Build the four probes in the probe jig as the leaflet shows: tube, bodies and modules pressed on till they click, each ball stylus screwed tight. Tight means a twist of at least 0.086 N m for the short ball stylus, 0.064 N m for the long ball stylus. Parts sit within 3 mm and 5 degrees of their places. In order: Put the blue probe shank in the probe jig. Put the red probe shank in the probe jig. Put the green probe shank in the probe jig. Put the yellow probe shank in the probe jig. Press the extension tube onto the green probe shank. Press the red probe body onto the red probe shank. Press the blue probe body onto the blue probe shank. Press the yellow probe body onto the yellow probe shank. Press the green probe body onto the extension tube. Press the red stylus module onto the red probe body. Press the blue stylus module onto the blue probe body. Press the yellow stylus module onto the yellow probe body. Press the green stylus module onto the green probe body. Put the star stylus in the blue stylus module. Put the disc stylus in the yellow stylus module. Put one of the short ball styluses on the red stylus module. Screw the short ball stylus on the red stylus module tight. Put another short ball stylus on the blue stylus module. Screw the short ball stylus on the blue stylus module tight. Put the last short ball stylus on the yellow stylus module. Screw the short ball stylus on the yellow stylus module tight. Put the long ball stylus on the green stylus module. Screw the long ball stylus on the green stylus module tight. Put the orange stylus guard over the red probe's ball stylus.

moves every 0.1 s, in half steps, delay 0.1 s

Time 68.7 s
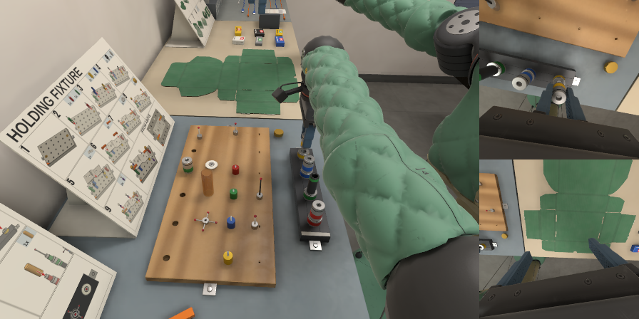C542 R515559496501600500478500597110e609556561 L545610394500600500505500600025e548549268

L501508498
L502508499
L502512499
L502518499
L504520499
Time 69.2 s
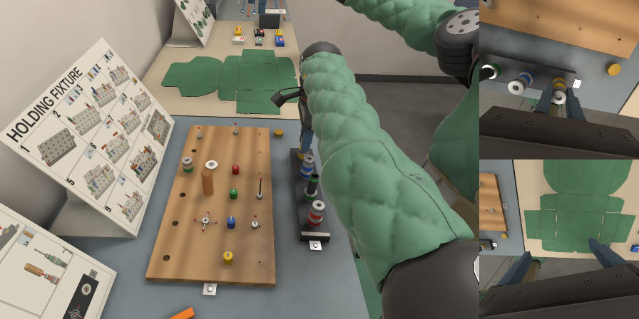C542 R515559496501600500478500597110e609556561 L544614394500600500505500600025e547551268

L504520499
L504520499
hold
L501514498
L501508498e498504507
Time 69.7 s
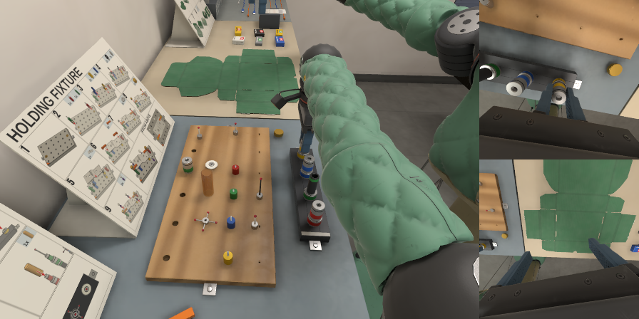C542 R515559496500600500478500597110e608556561 L545614394500600500505500600025e547552268

hold
L504506499
hold
hold
L504508499500500500513
hold
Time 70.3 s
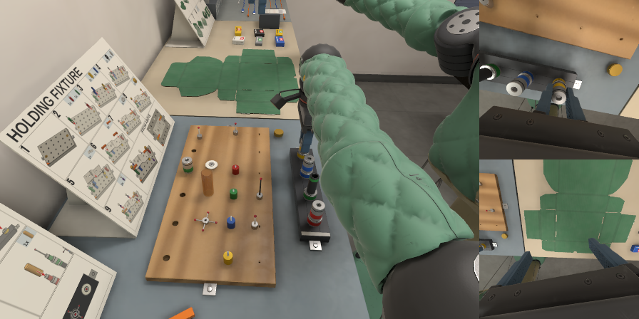C542 R515559496501600500478500597110e608556561 L544614394500600500505500600025e547551268

hold
hold
L501488498
L503476497
L504464499
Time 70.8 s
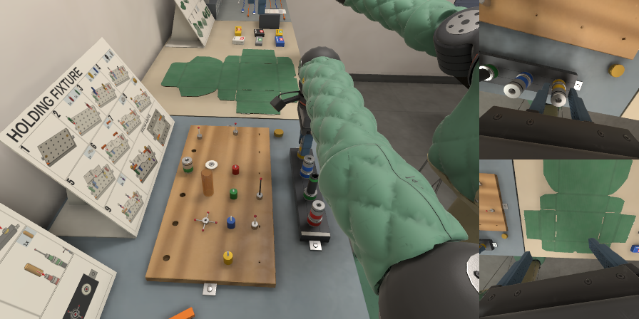C542 R515559496501600500478500597110e608556561 L544615394500600500505500600038e547552268

L500452500
L482452495
L455460489
L426474485
L404484481e499498504
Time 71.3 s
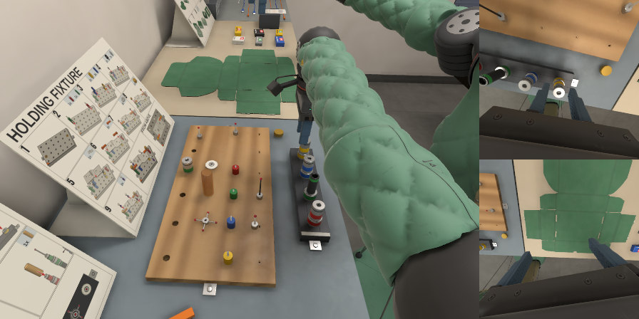C542 R515559496501600500478500597110e609556561 L540605393500600500505500600038e548547267

L394490480e499502502
L393494478e495506512
L391498479
L389502478
L389506478
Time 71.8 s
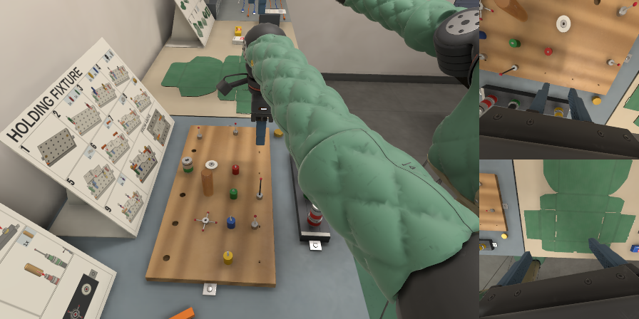C542 R515559496501600500478500597110e609556561 L512603388501600500505500600038e548547267

L389510479e487514533
L394512480e486512538
L398514481e486516542
Re489510497 L411518483e486522542
L426520485e487522540
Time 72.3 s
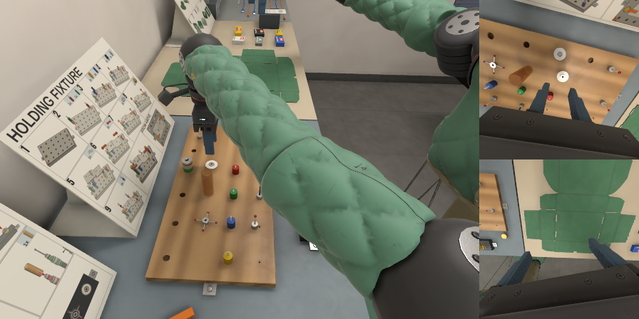C542 R515559496501600500478500597110e608557561 L483607383501600500505500600038e546550273

Re491504497 L450520488
L473520494
L489512497
hold
hold
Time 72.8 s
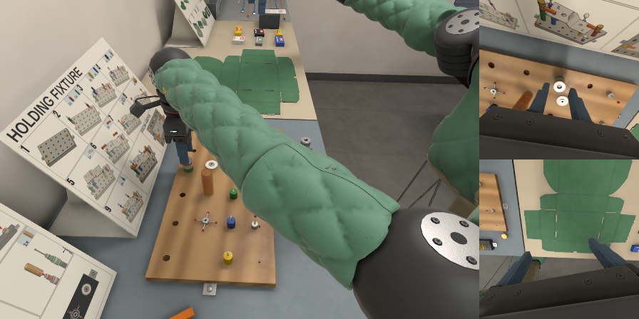C542 R515559496501600500478500597110e609556562 L471612381501600500505500600038e544553277

hold
hold
L502504499
L502514499
L502528499
L499532498
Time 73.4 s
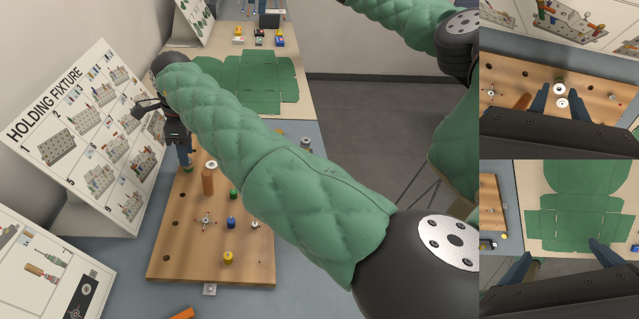C542 R515559496501600500478500597110e609556562 L470614381500600500505500600038e544554277

L501528498
L502516499
L504506499
hold
hold
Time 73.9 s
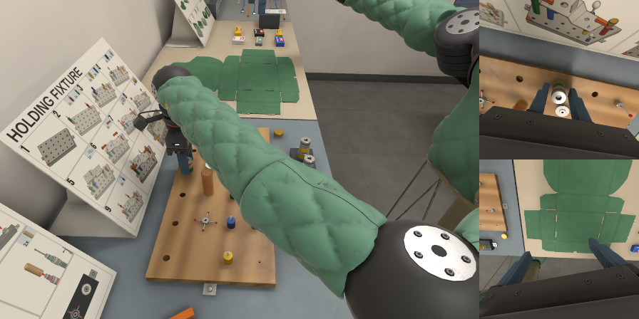C542 R515559496501600500478500597110e609556562 L470621381500600500505500600038e544558278

hold
L502496499500500500463
hold
hold
hold
hold
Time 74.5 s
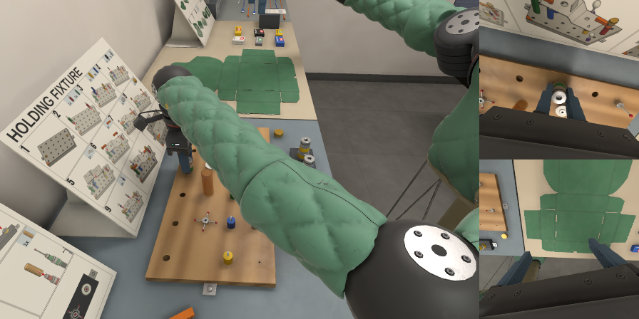C542 R515559496501600500478500597110e609556562 L470620381500600500505500600025e544558278

hold
L501490498
L501478498
L511464497
L527456492
L550452485
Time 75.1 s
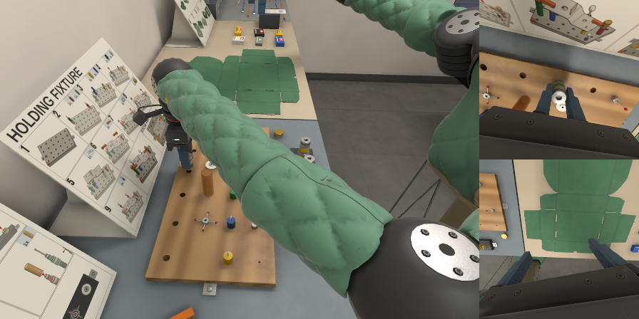C542 R515559496501600500478500597110e609556562 L471616381500600500505500600025e544556277

L575450477e514478458
Re486512496 L593454470e520474448
L601456467e523476445
L605464468
L608462469
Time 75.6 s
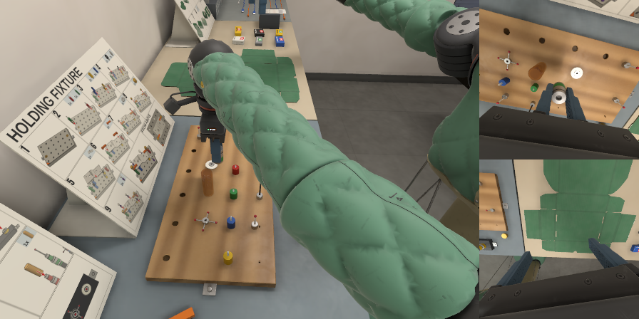C542 R515559496500600500478500597110e609556562 L493605374499600500505500600025e550549262

L609468467
L611472466e527490450
L611474466e528488449
L611476466e529488451
L605482468
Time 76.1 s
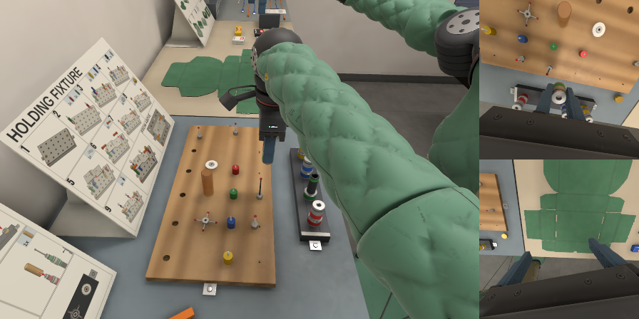C542 R515559496501600500478500597110e609556562 L521597365499600500505500600025e558544246

L598488472
L583496477
L565504480
L542508487
L521508494
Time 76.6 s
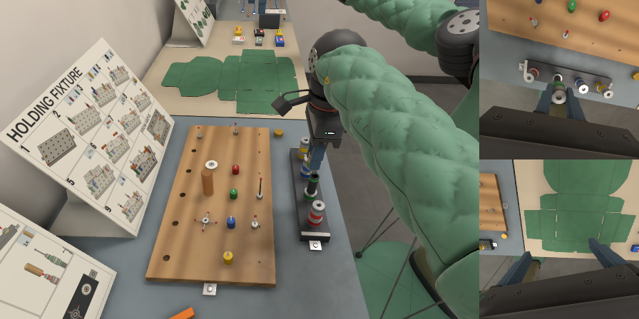C542 R515559496501600500478500597110e609556562 L542597359500600500505500600025e565543236

L508504498
hold
L501498498
hold
hold
L502502499
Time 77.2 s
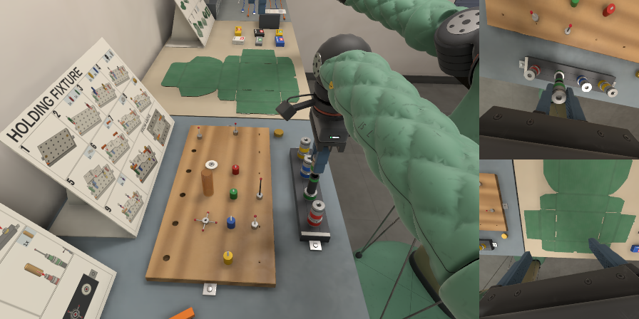C542 R515559496501600500478500597110e609556562 L543598359500600500505500600025e566544235

L502506499
L504508499
L504508499
L504512499
L502516499
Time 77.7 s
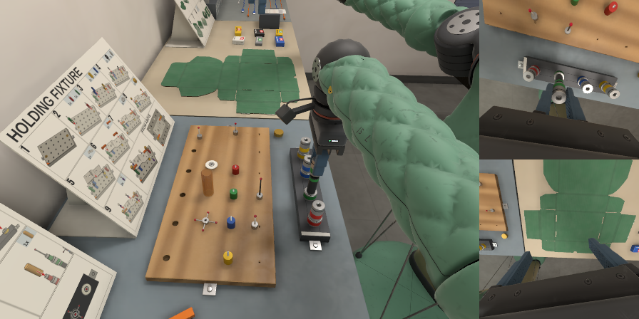C542 R515559496501600500478500597110e609556562 L543600359500600500505500600025e565545235

L502520499
L502520499e494510508
L501522498
L501520498
L501514498
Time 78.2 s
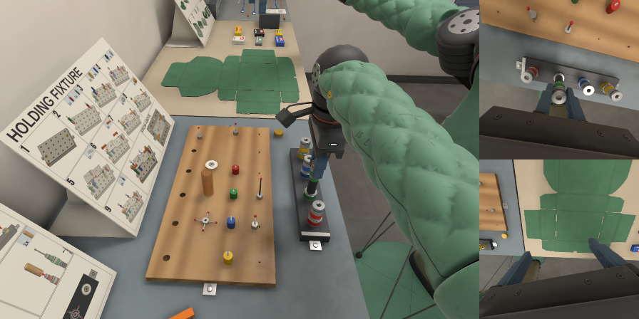C542 R516558496500600500478500597110e609556562 L543602359500600500505500600025e565545235

L501508498
hold
hold
hold
L504508499501500502513
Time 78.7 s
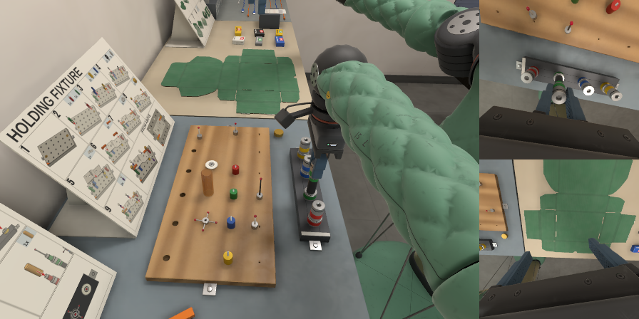C542 R515559496501600500478500597110e608557561 L543602359501600500505500600025e565546235

hold
hold
hold
hold
hold
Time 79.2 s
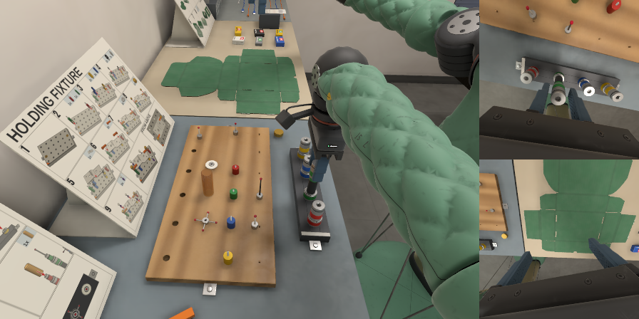C542 R515559496501600500478500597110e608557561 L543603359500600500505500600038e565546235

L503488497
L504476499
L500462500
L498446501
L482450510
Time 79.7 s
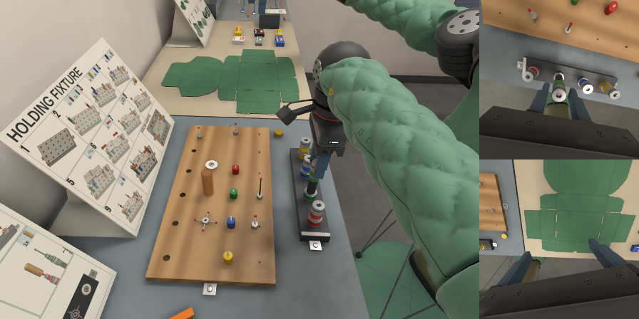C542 R515558496500600500478500597110e609556562 L543599359500600500505500600038e566544235

L455468522
L427494535
L413518543e459514558
L409536545e457522565
L409546544e458530567
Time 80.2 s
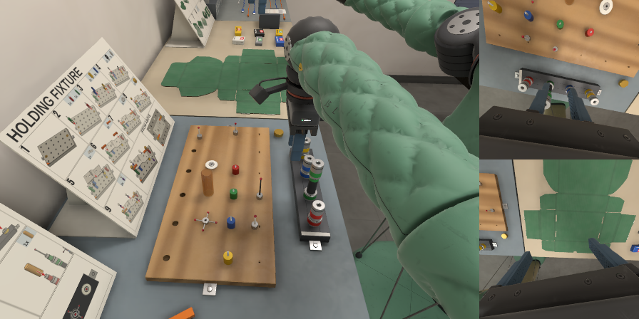C542 R515559496501600500478500597110e609556562 L529594366500600500505500600038e560542243

L416552540e460536569
L418554540e463538565
L431554534
L447552526
L465542517
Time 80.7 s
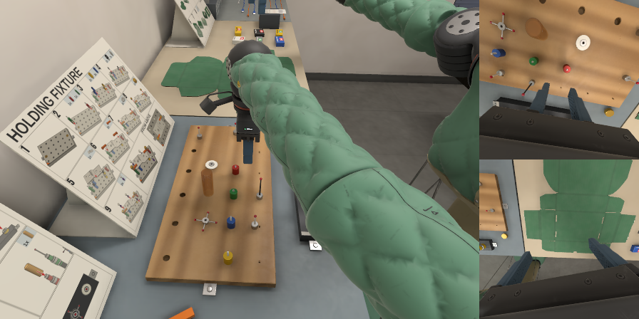C542 R515559496501600500478500597110e609557561 L506608377501600500505500600038e551550259

L484530509
L494516502
L499506498
hold
hold
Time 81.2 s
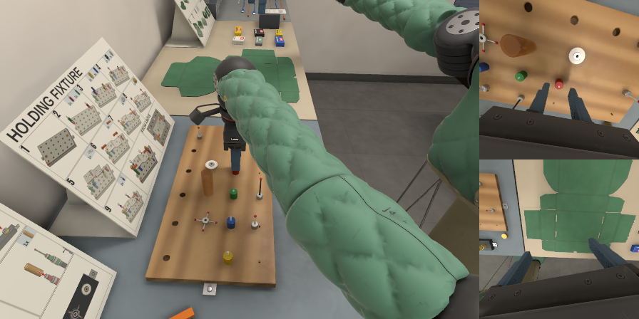C542 R515559496500600500478500597110e609556561 L501615380500600500505500600038e549554262

hold
L502504499500500500493
L502514499
L499524498
L499530498
L499526498
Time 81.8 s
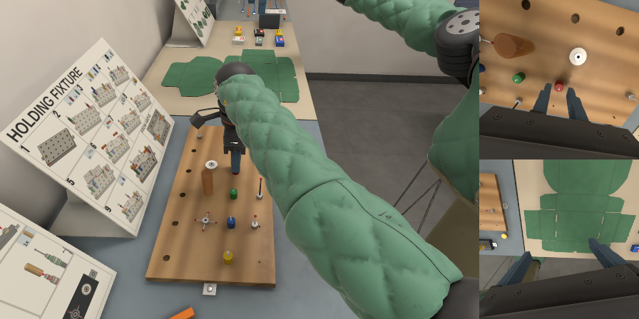C542 R515559496501600500478500597110e609556561 L501619380500600500505500600031e549556263

L502516499
Le495500512
hold
hold
hold
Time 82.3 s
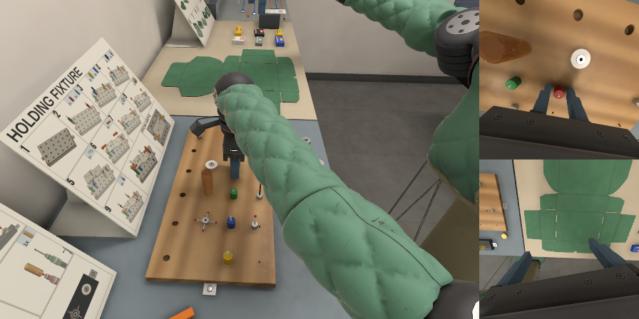C542 R515559496501600500478500597110e609556562 L500623380500600500505500600031e549557263

L501498498500500500470
hold
hold
hold
L502494499
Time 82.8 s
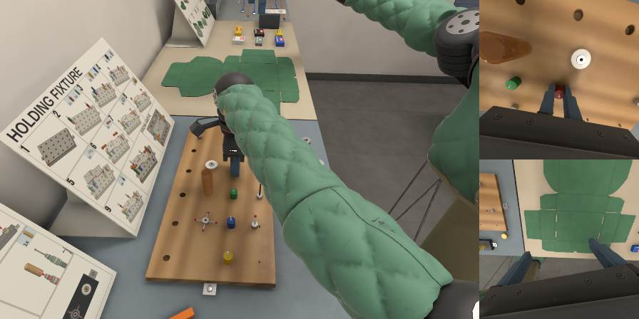C542 R515559496501600500478500597110e609556562 L500623380500600500505500600017e549557263

L502486499
L503472497
L514452490
L525436480
L543432462
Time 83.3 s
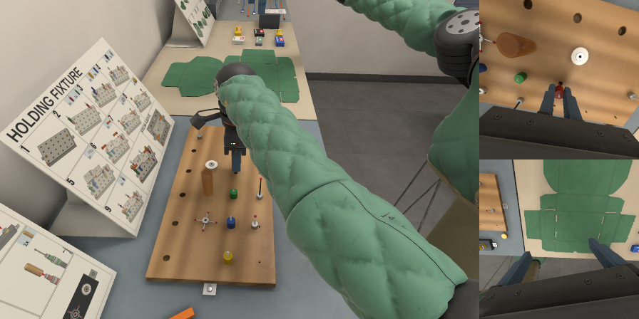C542 R515559496501600500478500597110e609556562 L502616378500600500505500600017e550555262

L559436446
L571448437e533474438
L576456433e537476436
L579464430e542486431
L579472430499498498500e543494435
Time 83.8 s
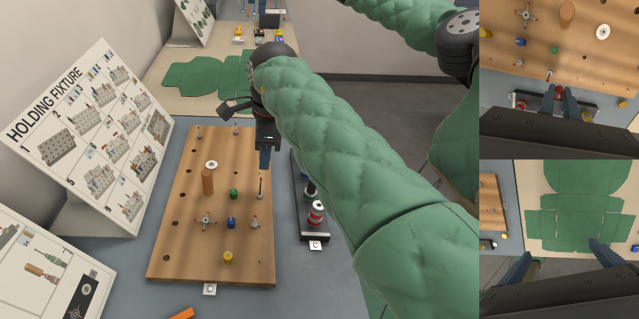C542 R515559496500600500478500597110e609556562 L518602364499600500505500600017e558546246

L578478428e548494431
L578486428e550500432
L572498434e547504442
L564508443
L547518461
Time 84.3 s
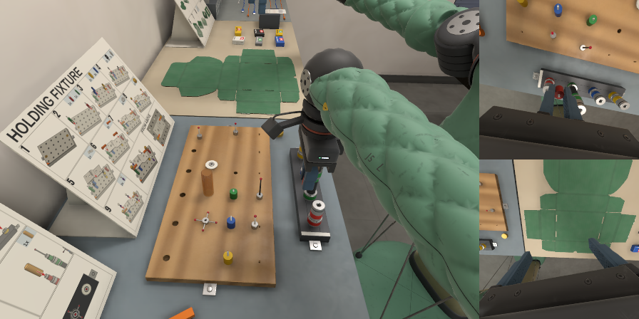C542 R515559496500600500478500597110e609556562 L537599346499600500504500600017e572545226

L528524477
L515520487
L506510494
hold
hold
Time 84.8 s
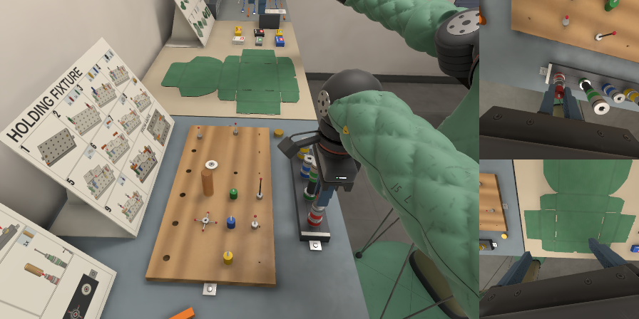C542 R515559496501600500478500597110e609557562 L542604341500600500504500600017e577548220

hold
L502502499
L502506499
L502508499
L502508499
L502512499
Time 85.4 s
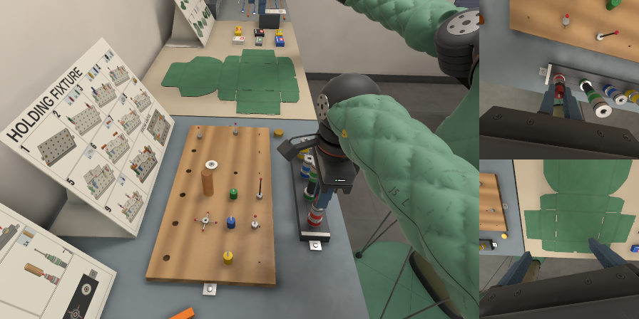C542 R515559496501600500478500597110e609557561 L542605341500600500504500600017e577548220

L504516499
L504522499
L502524499
L502520499
hold
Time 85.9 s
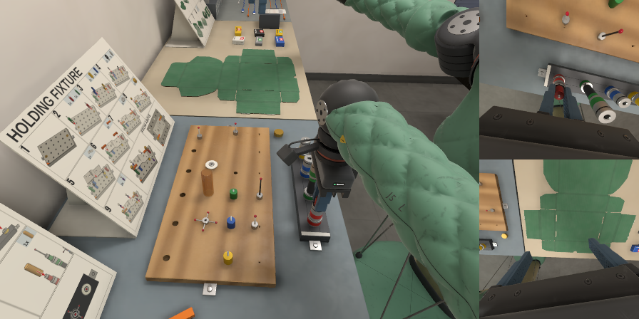C542 R515559496500600500478500597110e609557561 L542608341500600500504500600017e577550220

L504508499
L504502499
L504500499
hold
hold
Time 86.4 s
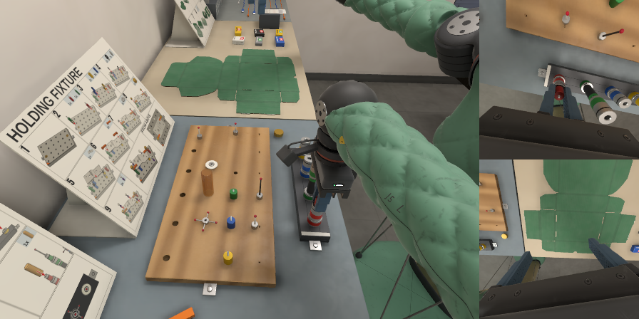C542 R515559496501600500478500597110e608557561 L542608341500600500504500600017e577550220

L504500499500498500514
hold
hold
L502500499
L502496499
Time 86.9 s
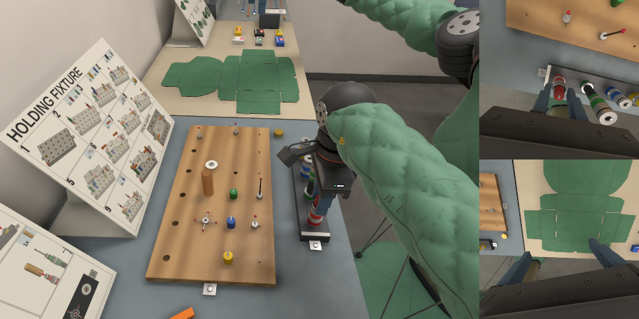C542 R515559496501600500478500597110e609557562 L543609341500600500503500600031e577551220

L502486499
L501474498
L499460498
L495454497
L472462498e491482511
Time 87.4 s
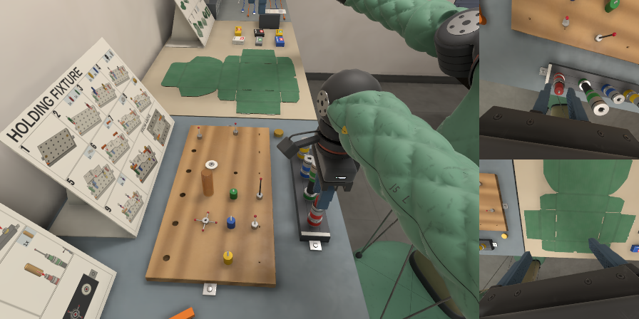C542 R515559496501600500478500597110e609557562 L542603341500600500503500600031e577548220

L444476496e484490517
L419494495e478500523
L406510495e473516527
L398520494e468522533
L402526494e468522533
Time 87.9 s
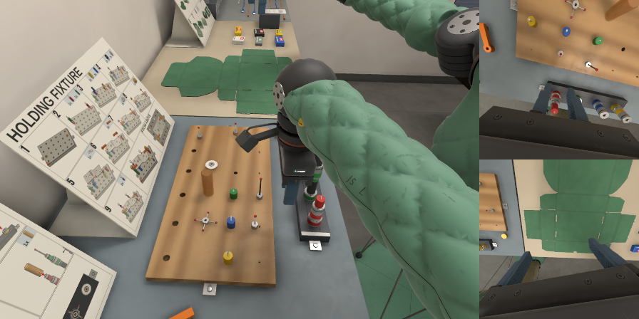C542 R515559496501600500478500597110e609556562 L523600341501600500503500600031e574546224

Re486514496 L410532492e471522534
L419536493e471524534
L436536495
L453532498
L476528497
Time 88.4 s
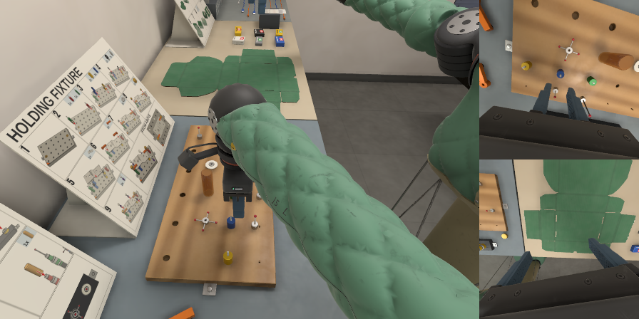C542 R515559496501600500478500597110e609556562 L502610340501600500503500600031e568551231

L491520497
hold
L500500500
hold
hold
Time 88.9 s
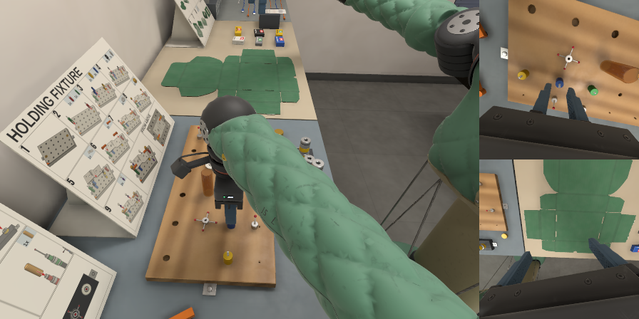C542 R515559496500600500478500597110e609556562 L499613340500600500503500600031e566554232

L502508499
L502518499
L500532500
L498538501
L500534500
